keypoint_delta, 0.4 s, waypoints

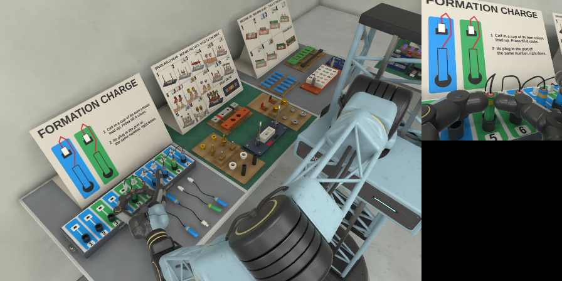R -241 832 607, -51 0 86, 86 -1 51, 5, tips 0 -17 159, 30 95 176, 0 12 161, -30 95 176. Base. Camera 915, 0 70 71, 100 -1 0

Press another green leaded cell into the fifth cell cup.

R500508500505500502495500497t500514491i500500500m500479487r500501500 B500500500
